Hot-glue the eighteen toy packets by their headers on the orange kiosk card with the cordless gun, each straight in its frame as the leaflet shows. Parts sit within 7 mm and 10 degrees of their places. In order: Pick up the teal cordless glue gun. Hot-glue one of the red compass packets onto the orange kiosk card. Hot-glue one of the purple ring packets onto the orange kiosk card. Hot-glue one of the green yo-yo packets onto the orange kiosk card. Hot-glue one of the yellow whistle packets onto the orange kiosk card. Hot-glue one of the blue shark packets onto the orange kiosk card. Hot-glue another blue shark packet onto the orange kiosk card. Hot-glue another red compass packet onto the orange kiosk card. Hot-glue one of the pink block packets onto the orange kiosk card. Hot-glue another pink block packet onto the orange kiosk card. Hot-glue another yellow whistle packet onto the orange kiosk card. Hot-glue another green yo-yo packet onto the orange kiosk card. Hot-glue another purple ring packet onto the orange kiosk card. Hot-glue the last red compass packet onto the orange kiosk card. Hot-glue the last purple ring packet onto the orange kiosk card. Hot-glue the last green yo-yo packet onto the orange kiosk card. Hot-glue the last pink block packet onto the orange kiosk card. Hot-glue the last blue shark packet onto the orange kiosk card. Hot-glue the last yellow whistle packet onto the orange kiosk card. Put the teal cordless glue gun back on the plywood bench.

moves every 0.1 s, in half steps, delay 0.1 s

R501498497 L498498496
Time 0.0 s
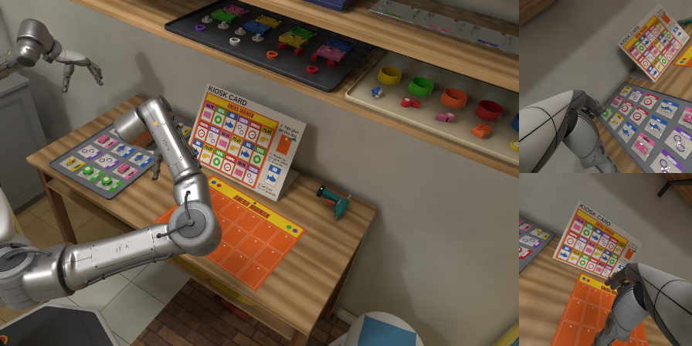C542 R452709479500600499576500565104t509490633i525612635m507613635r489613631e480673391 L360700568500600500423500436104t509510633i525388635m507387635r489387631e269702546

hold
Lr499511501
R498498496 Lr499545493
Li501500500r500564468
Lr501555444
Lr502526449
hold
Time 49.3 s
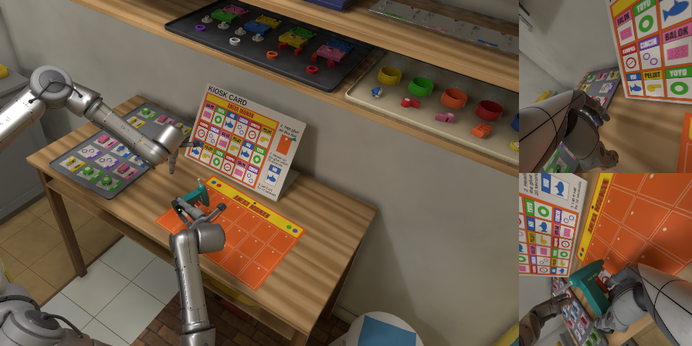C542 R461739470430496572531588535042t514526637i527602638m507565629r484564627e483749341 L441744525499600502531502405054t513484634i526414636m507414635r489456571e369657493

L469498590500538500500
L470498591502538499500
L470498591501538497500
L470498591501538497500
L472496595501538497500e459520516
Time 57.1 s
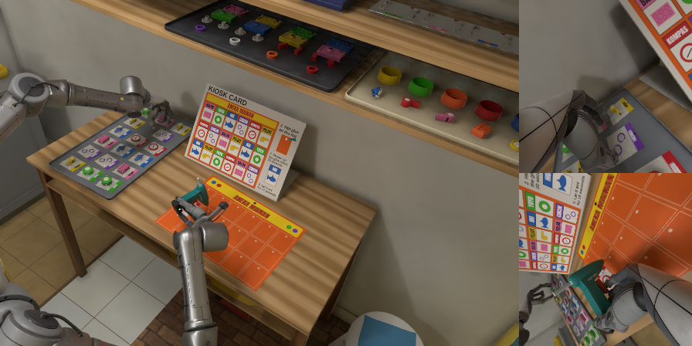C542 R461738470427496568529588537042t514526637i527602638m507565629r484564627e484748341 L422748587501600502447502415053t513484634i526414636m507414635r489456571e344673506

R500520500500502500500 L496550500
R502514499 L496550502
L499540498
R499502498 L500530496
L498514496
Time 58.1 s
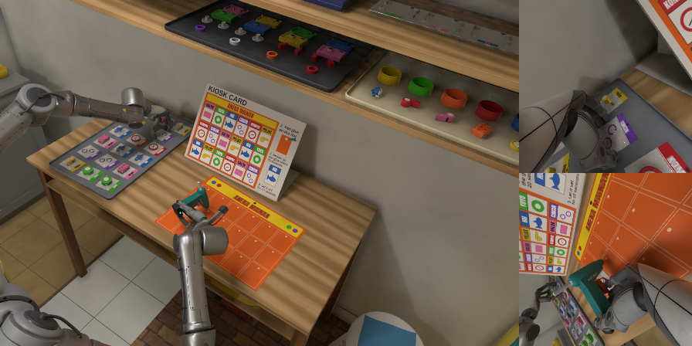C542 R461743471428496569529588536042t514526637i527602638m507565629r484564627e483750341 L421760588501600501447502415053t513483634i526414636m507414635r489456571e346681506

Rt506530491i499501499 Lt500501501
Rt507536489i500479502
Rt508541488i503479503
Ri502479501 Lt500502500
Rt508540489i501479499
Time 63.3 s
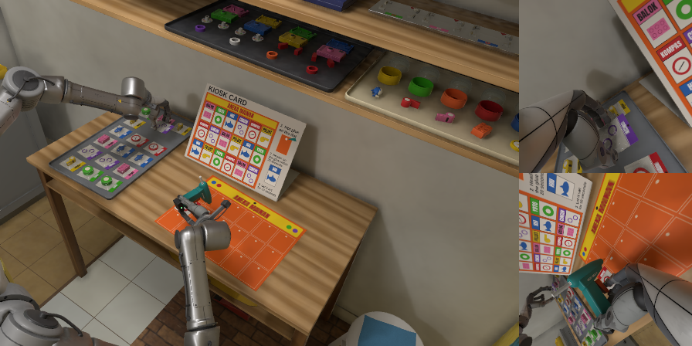C542 R464735469428496569530588536044t514526637i528606637m508565629r485564627e485747341 L424744579501600502457502410046t513482634i526420636m507419635r489456568e341667505

R572488448 L538500389500462500500
R576498446 L537502387498462501500
R578498445 L540502388498462501500e557484485
R577498443 L543500389499460503500e574486478
R575498444 L551498389499460503500e585490473
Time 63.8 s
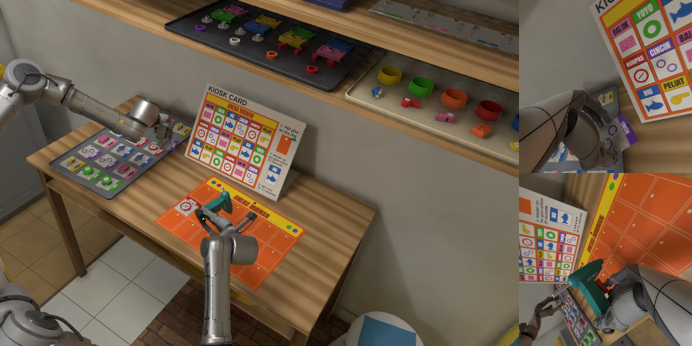C542 R482732456428496569529588536044t514526637i528606637m508565629r485565627e491740328 L433744552502600503489503401046t513482634i526420636m507419635r489456568e346659502

R575498444 L551498392498460501500e588496469
R575498444 L548500395496460502500e590500466
R573498445 L547500398496460502500e592504460
R567498451 L548498400499460503500e594508455
R557498458 L549498401499460503500e596512450
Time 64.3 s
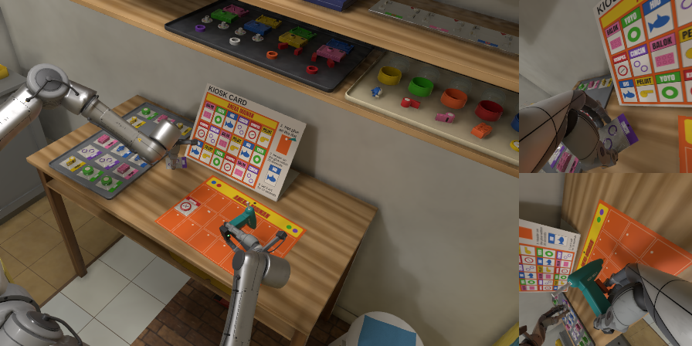C542 R502732441428495569529588537044t514526637i528606637m508565629r485565627e493735318 L445744525501600503524502403046t513482634i526420636m507419635r489456568e366657495

R544496471 L552498402498460501500e594518446
R523496484 L552496404498460501500e589522442
L550496408498460501500e591526436
L551498409496462502500e588530431
L554500412498462501500e587538425
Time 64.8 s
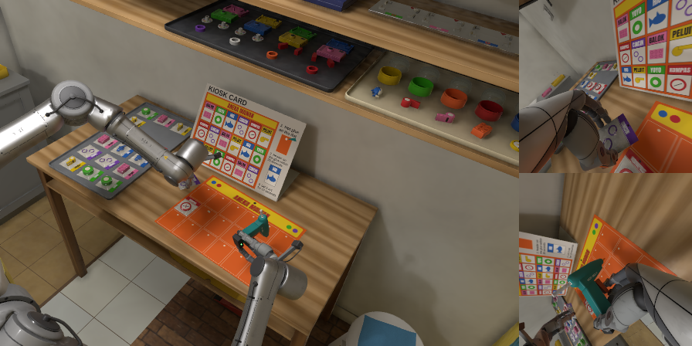C542 R510733436428495569529588537044t514526637i528606637m508565629r485565627e493733315 L458743501500600503556502417046t513482634i526420636m507419635r489456568e387659481

L557502413498460501500e587548416
L557506418500462500500
L550528430498466501500
L541550448500472500500
L523560470500484500500
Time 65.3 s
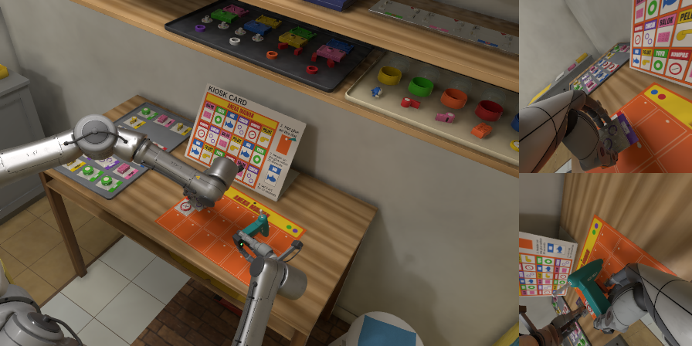C542 R510733436428496569529588537044t514526637i528606637m508565629r485565627e493733315 L472747481498600501580502440046t513482634i526420636m507419635r489456568e406670461

L508554489
L496532500
hold
L496498500
hold
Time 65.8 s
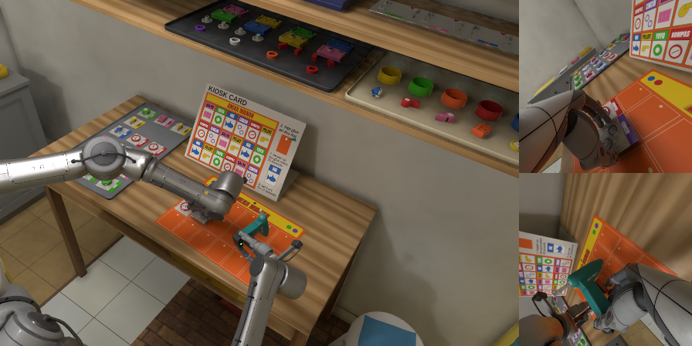C542 R510733436428496569529588536044t514526637i528606637m508565629r485565627e493733315 L474757479498600501583503444046t513482634i526420636m507419635r489456568e412682453

hold
hold
hold
R496496502 L492498502
R495496503 L490498503
hold
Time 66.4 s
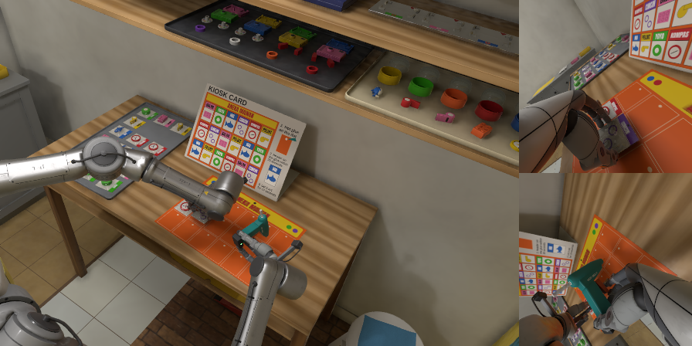C542 R510733436428496569529588536044t514526637i528606637m508565629r485565627e493733315 L474757479498600502582502443046t513482634i526420636m507419635r489456568e411682454

L493496499
hold
hold
L493506499
L492514497499498498500
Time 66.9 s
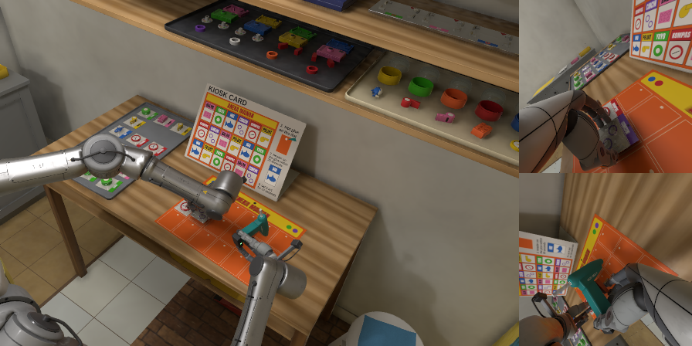C542 R509733436428496569529588536044t514526637i528606637m508565629r485565627e493733315 L474756479498600502582502443046t513482634i526420636m507419635r489456568e411681455

L493516499
L494510501
L494508501
L495506498
hold
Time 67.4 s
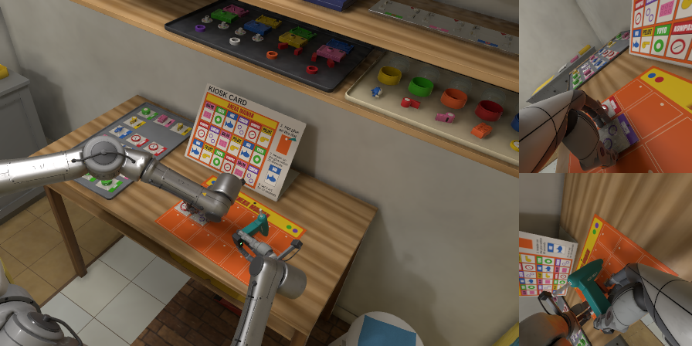C542 R509733436428496569529588536044t514526637i528606637m508565629r485565627e493733315 L473760479499600501583502444046t513482634i526420636m507419635r489456568e411683455

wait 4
L495500498
hold
hold
Lt500498500i500501500m500501500
L495502498t500500501i500500501m499500500
L495500498t500501500i500499500m500499500
L496500497
Lt500502500i500498500m500498500
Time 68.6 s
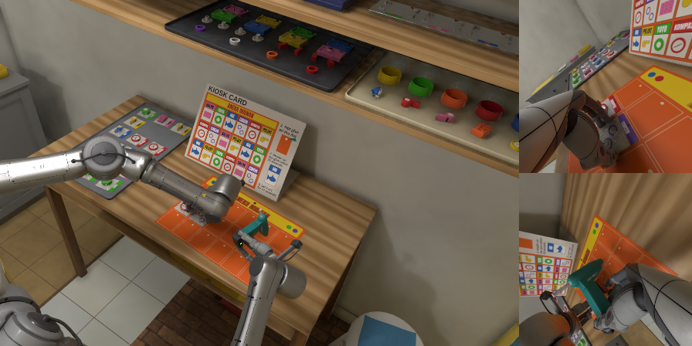C542 R509732436428496569529588536044t514526637i528606637m508565629r485565627e493733315 L473760479499600501583502444047t513483634i526420636m506419635r489456568e411684455

L499496498i500499500m500499500
L496480497t500502500
L495460498500502500500e501476497
L487434502500506500500t500499500i500499500m500499500r500500501e492448511
R494496501 L479420506500512500500t500498500i500498500r500500502
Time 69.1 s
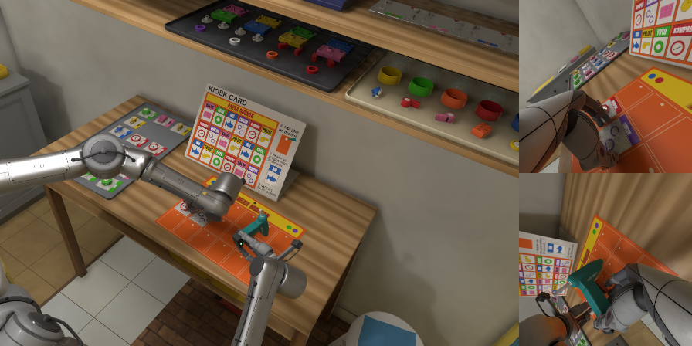C542 R510733436428496569529588536044t514526637i528606637m508565629r485565627e493733315 L473757479499600501583502444050t513484634i526418636m506417635r489456568e410681455

R483496515 L464432514500524500500
R470498533 L453458517500534500500r500500502
R457498553 L447480520500540500500
R448496566 L445488519498540501500
R441496574 L445494519498540501500
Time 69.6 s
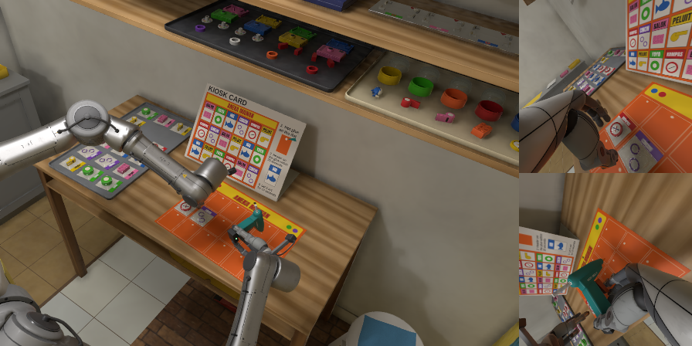C542 R505733442428496569529588537044t514526637i528606637m508565629r485565627e493734319 L465744482499600502568502426050t513483634i526416636m506416635r489456571e400663469

R439494575 L445498519498540501500
R439496575 L445500519500540500500e443468542
R442496576 L446498518500540500500
R441498574 L446496518500540500500
R439496575 L447496520498538501500
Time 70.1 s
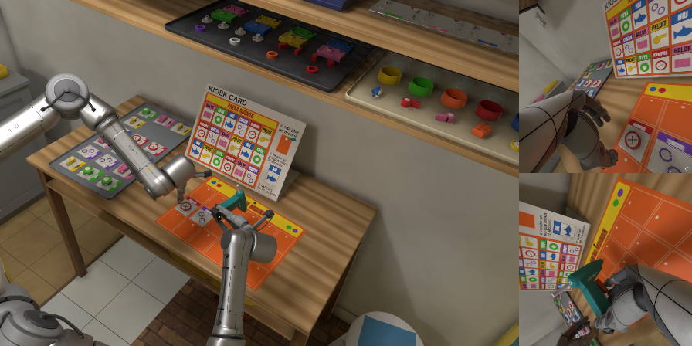C542 R491732462427496569529588537044t514526637i528605637m508565629r485565627e493737335 L452744487500600502537502407050t513483634i526416636m506416635r489456571e384653481

R439496575 L447498520498538501500
R440498573 L446498521500540500500
R441504570 L446500521500540500500
R446510565 L446500521499540498500
R462524544 L446500521497540499500
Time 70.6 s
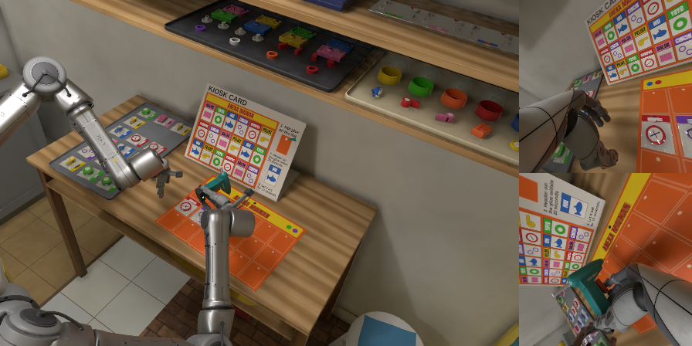C542 R476733481427496569529588537044t514526637i528605637m508565629r485565627e489739352 L439744493500600502502502400050t513483634i526416636m506416635r489456571e366649492

R481534521 L446498521498540501500e418496528
R495526503 L449496519500540500500e418496524
L451496518500540500500
L449498519500540500500
L447498520499540498500
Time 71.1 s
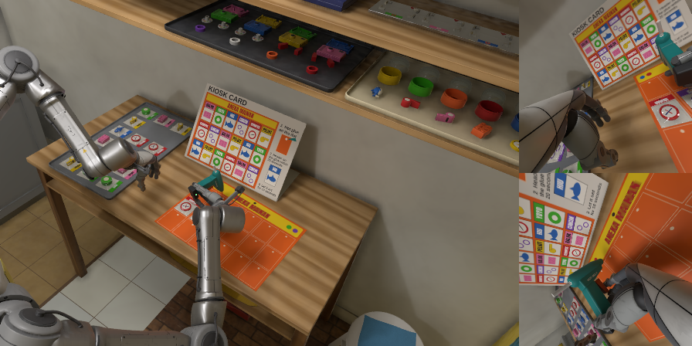C542 R472739487428496569529588537044t514526637i528605637m508565629r485565627e485741357 L426743498500600502467502406050t513483634i526416636m506416635r489456571e344648499

L447500520499538498500
R499498498 L449500519498538501500
L449500519498540501500e414504499
L449498519499540498500e412504495
L447498520499540498500e413510492
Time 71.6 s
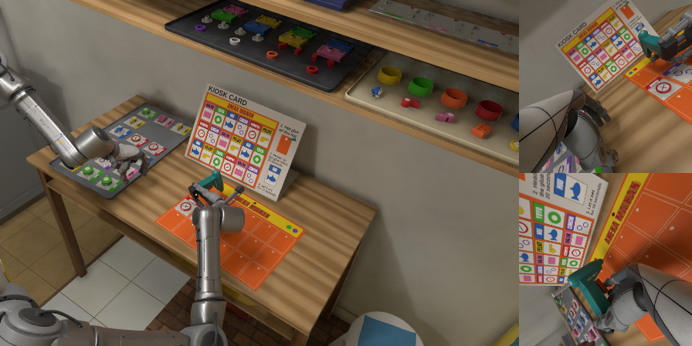C542 R471739487428496569529588536044t514526637i528605637m508565629r485565627e485742357 L414744504500600501436501423050t513483634i526416636m506416635r489456571e320650502

L447498520500540500500e413520492
L449500519498540501500e420516489
L451500518498540501500e430514486
L451498518500540500500e436508483
L449498519500540500500e444502481
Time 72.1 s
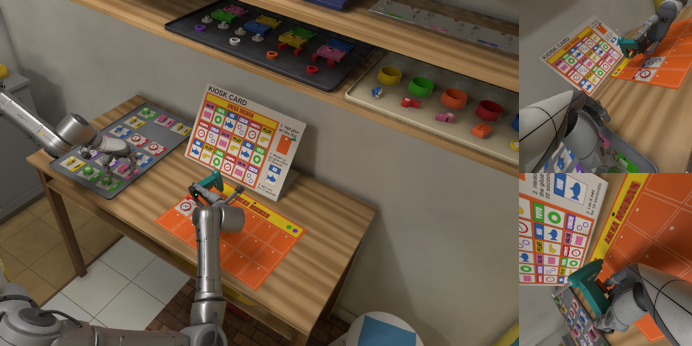C542 R471739488428496569529588536044t514526637i528605637m508565629r485565627e485742357 L401744509501600501413501451050t513483634i526416636m506416635r489456571e298653499

L449498519500540500500e457494481
L448500517500540500500e469490482
L451498518500540500500e474488484
L449496519501540502500e480492488
L449498519501540502500e482500491
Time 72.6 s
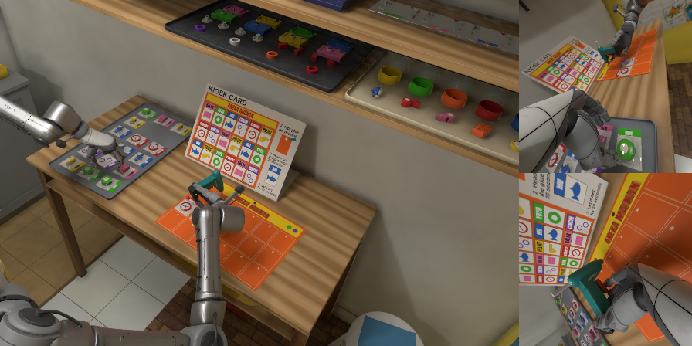C542 R471739488428496569529588536044t514526637i528605637m508565629r485565627e485742357 L388744514502600500401502484050t513483634i526416636m506416635r489456571e286652494

L448498517499540503500e487512497
L450498516499542503500e491514500
L452498515499542503500
L452500515499540503500
L453504513499538503500
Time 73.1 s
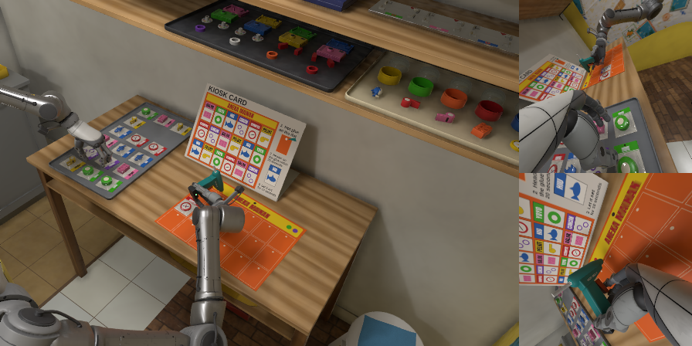C542 R471739488428496569529588536044t514526637i528605637m508565629r485565627e485742357 L375744520502600500402502520050t513483634i526416636m506416635r489456571e280655492

L461514511499532503500
L472524507499524503500
L486520503499514503500
hold
hold
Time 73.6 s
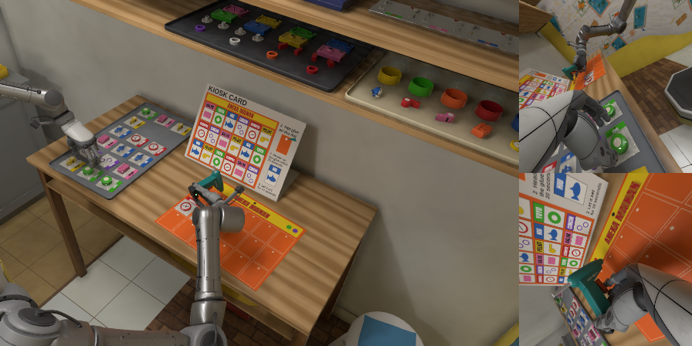C542 R471739488428496569530588536044t514526637i528605637m508565629r485565627e485742357 L367748523501600500409501542050t513483634i526416636m506416635r489456571e280658493

hold
hold
L501498497
R503498496 L503498496
L504498496
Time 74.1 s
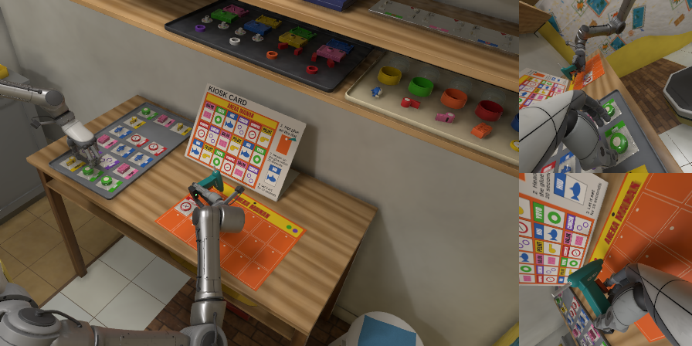C542 R471739488428496569529588536044t514526637i528605637m508565629r485565627e485742357 L367748523501600500410501543050t513483634i526416636m506416635r489456571e281658493

hold
hold
hold
R502506495500498500500 L496522500t500501500i500498500m500498500
R501514493 L495546503
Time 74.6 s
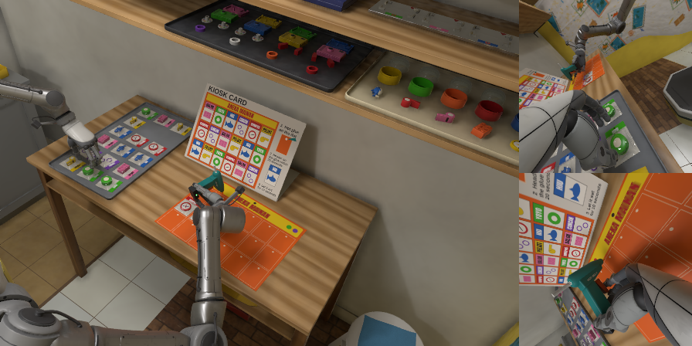C542 R472739487428496569529588536044t514526637i528605637m508565629r485565627e485741357 L367749523501600500410501543050t513483634i526416636m506416635r489456571e281658494

R502516495498498501500 L496552500
R501512497498498501500 L498540496501500502500t500501500e521512514
R501504497 L500522496e516504510
L500506496e512500505
hold
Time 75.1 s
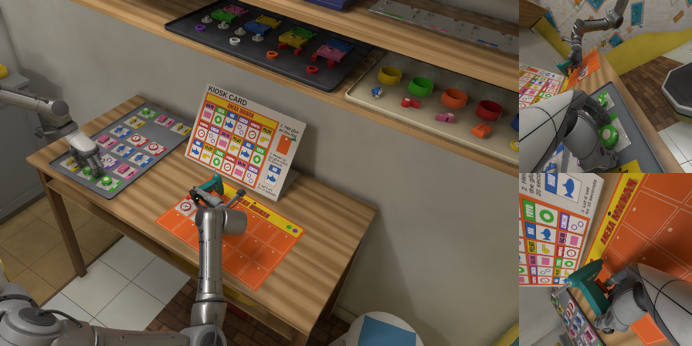C542 R472742487426496568528589536044t514526637i528605637m508565629r485565627e485742356 L367759523500600500410500543053t513484634i526414636m506414635r489456571e284661496

hold
Rt504520495i498509497
Rt505529492i499499500
Rt507535490i500480503
Rt508541489i503479504
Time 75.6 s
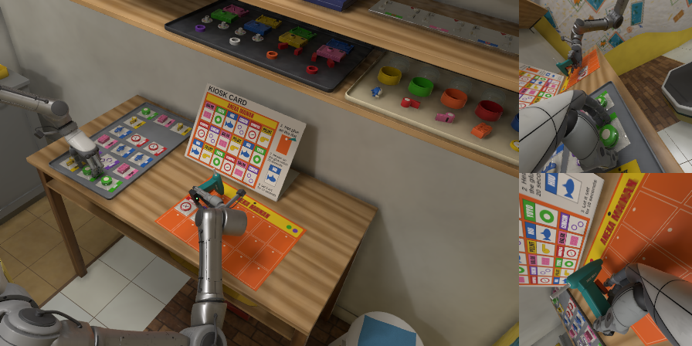C542 R472742487427496568528589536045t514523637i527605637m508563628r485562626e485742357 L366759523500600500410500543053t513484634i526414636m506414635r489456571e284661496

Ri502479501
Rt508540489i500479499
Rt507540490i500479499
Ri499480497
Ri497480497
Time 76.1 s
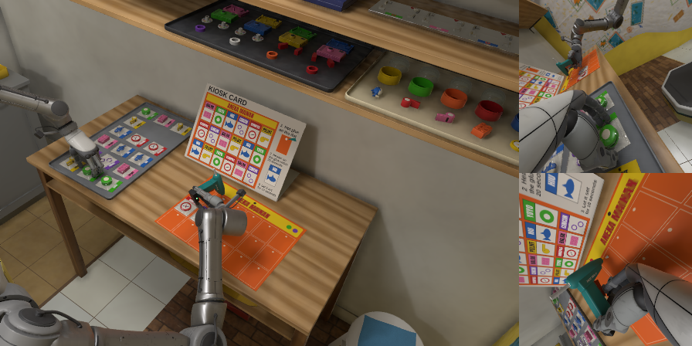C542 R472742487427496568528589536032t514523637i530578640m509563628r485563626e485742357 L366759523500600500410500543053t513484634i526414636m506414635r489456571e284661496

hold
hold
Lt501496500i499504500m500504500
L501498497t501495500i499506500m500507500
Lm500505500
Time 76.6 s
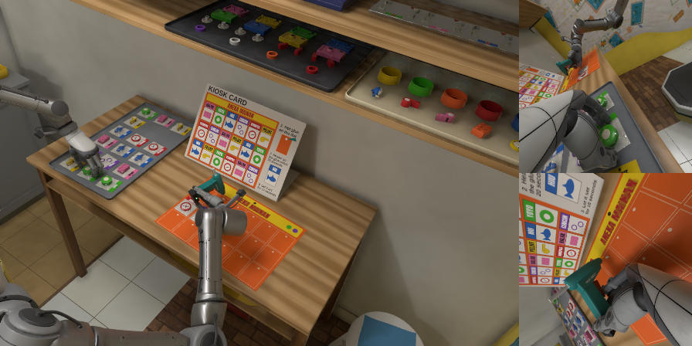C542 R472742487427496568528589536031t514522637i530576640m509562628r485562626e485742357 L366759523500600500410500543050t513482634i526416636m506416635r489456571e284661496

L500494496t501496500i500506499m500505500
L498484496t500499500i500502500m500501500
L499472498t500493499i500504499m500503499r500500499
L499454498t501487498i500506499m500505498r500500497
L501440497t501485498i499507499m500506498
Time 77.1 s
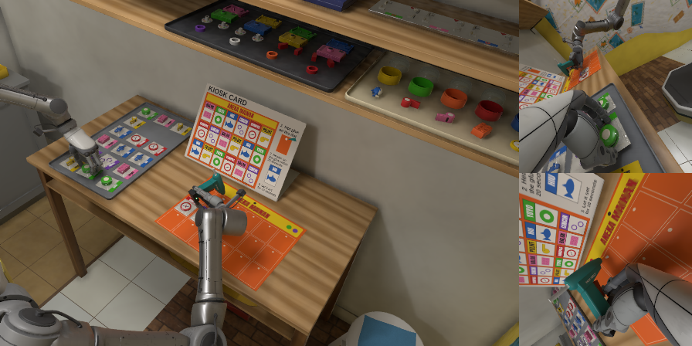C542 R472742487427496568528589536031t514522637i530576640m509562628r485562626e485742357 L366756523500600500410500543043t514480634i525421636m506420635r489456570e283660495

L501440497t501485498i499508499m500507499r500500497
L501448497t501485498r500500497
L501468497t501486497m500507498r500500497
L501486497t501486497r500499497
Lt501486497r500499497
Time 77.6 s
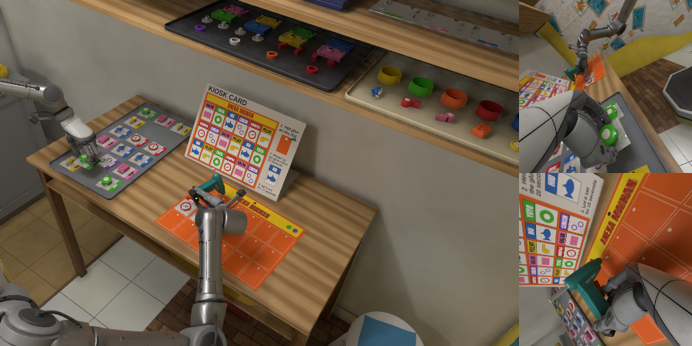C542 R472742487427496568528589536031t513522637i530576640m509562628r485562626e485742357 L367744523500600500410500543041t514479634i525421636m507421635r489456565e280657492

Lt501485497r500499497
Rt505526494i501507500 Lt501485497r500499497
Rt506532493i501513500 Lt501485497
Rt507538490i499521499 Lt501485497r500499498
Rt508543488i494521498 Lt501485497r500499499
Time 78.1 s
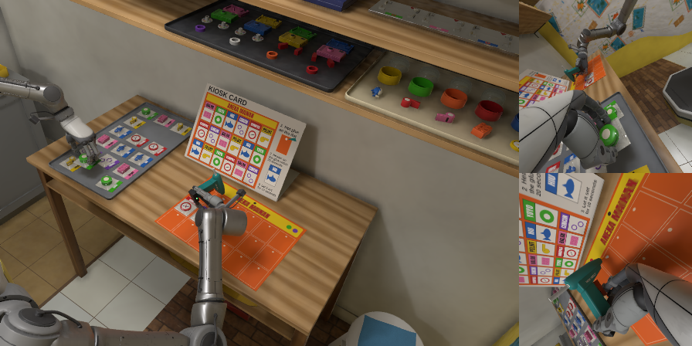C542 R472742487427496568528589536037t514522637i530587640m509562628r485562626e485742357 L367744523500600500410500543041t514479634i525421636m507421635r489454561e280657492

Ri493521496 Lt501485497
Rt508543487i497516496 Lt501485497
Rt508543487i502508498 Lt501485497
Ri504501500 Lt501485497
Lt501485497
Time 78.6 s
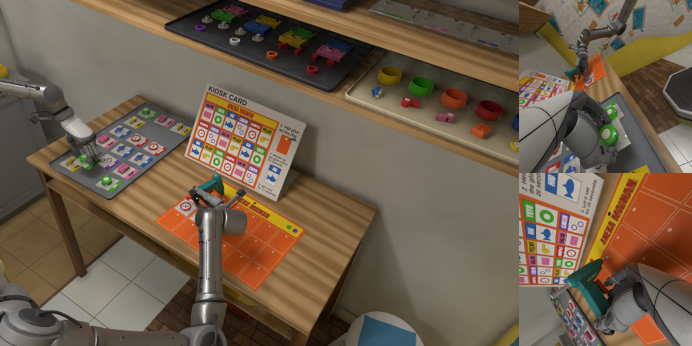C542 R472742487427496568528589536047t514524637i527610636m508564628r485563626e485742357 L367744523500600500410500543041t514479634i525421636m507421635r489453560e280657493

Lt501485497
Lt501485497
Lt501485497
Lt501485497
R501494497 L503496496t501485497
R498476496 L521496492500492500500t501485497
R499456494 L545496486500484500500t501485497e526490512
R510448475 L573494481502476499500t501485497e539484516
R524454454 L595494475502470499500t501485497e556480521
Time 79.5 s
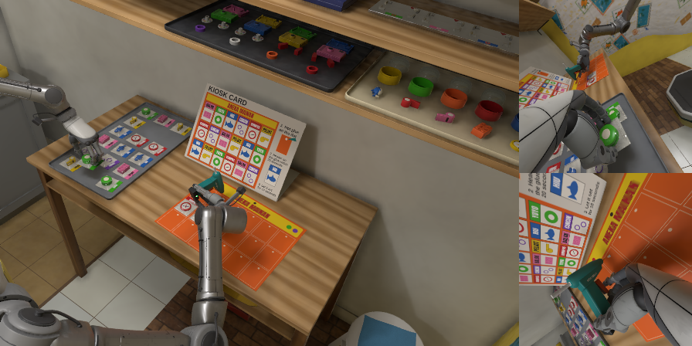C542 R472738487427496568528589535046t514524637i529608636m508564628r485564627e486741357 L371744522500600499407500538041t514479634i525421636m507421635r489453560e281657493

R536472435 L609496472502464499500t501485497e570474523
R541486426 L611496471502462499500t501485497e587464521
R540496428 L605496472501464497500t501485497e595454515
R536498433 L593496476503468496500t501485497e598450509
R533498436 L588496476501470497500t501486497e584476511
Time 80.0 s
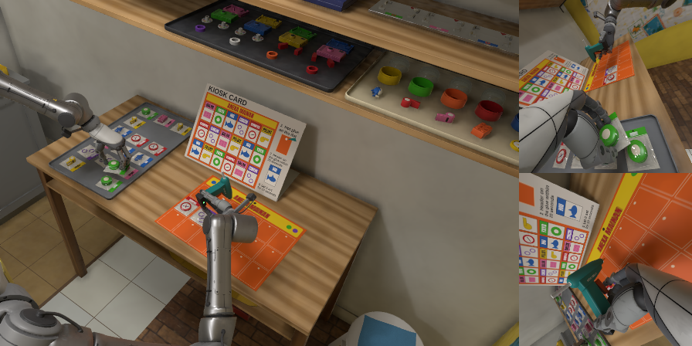C542 R480732472427496568529589535046t514524637i529608636m508564628r485564627e491738344 L396744517499600499400499509041t514479634i525421636m507421635r489453560e299648498

R532496435 L591496472502470499500t501486497e564518521
R533500432 L598498473501466497500t501485497e555550528
R535496431 L607496473503462496500t501485497e566558529
R537496432 L614498474503460496500t501485497e587554526
R533496441 L618498472503460496500t501485497e603544518
